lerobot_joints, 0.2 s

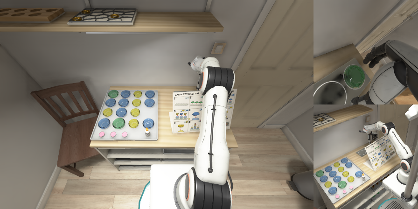R joints 10 53 66 -61 60 65, 787 -242 111, -8 -4 -100, 40 -92 1, 102, tips 22 4 176, 34 128 178, 9 128 178, -14 57 94, -30 55 85. Torso joints 586. Base. Head 0 50. Camera 19 156 828, 64 0 -77, 0 -100 0
{"j1.pos": 9.9, "j2.pos": 52.8, "j3.pos": 66.4, "j4.pos": -60.7, "j5.pos": 59.9, "j6.pos": 64.5, "grip.pos": 75, "thumb_x.pos": 21.5, "thumb_y.pos": 4.4, "thumb_z.pos": 176.4, "index_x.pos": 33.9, "index_y.pos": 128.0, "index_z.pos": 178.4, "middle_x.pos": 8.9, "middle_y.pos": 127.7, "middle_z.pos": 178.3, "ring_x.pos": -14.2, "ring_y.pos": 57.1, "ring_z.pos": 93.7, "little_x.pos": -30.0, "little_y.pos": 55.1, "little_z.pos": 84.5, "t1.pos": 586.4, "forward.pos": 0.0, "left.pos": 0.0, "turn_left.pos": 0.0, "pan.pos": -0.1, "tilt.pos": 50.5}

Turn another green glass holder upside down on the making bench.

{"j1.pos": 8.7, "j2.pos": 53.3, "j3.pos": 64.4, "j4.pos": -61.2, "j5.pos": 64.3, "j6.pos": 61.2, "grip.pos": 75, "thumb_x.pos": 21.6, "thumb_y.pos": 4.5, "thumb_z.pos": 176.4, "index_x.pos": 33.8, "index_y.pos": 127.5, "index_z.pos": 178.3, "middle_x.pos": 8.8, "middle_y.pos": 127.9, "middle_z.pos": 178.4, "ring_x.pos": -14.2, "ring_y.pos": 57.1, "ring_z.pos": 93.8, "little_x.pos": -29.7, "little_y.pos": 55.2, "little_z.pos": 84.6, "t1.pos": 586.4, "forward.pos": 0.1, "left.pos": -0.1, "turn_left.pos": 0.0, "pan.pos": -0.1, "tilt.pos": 50.5}
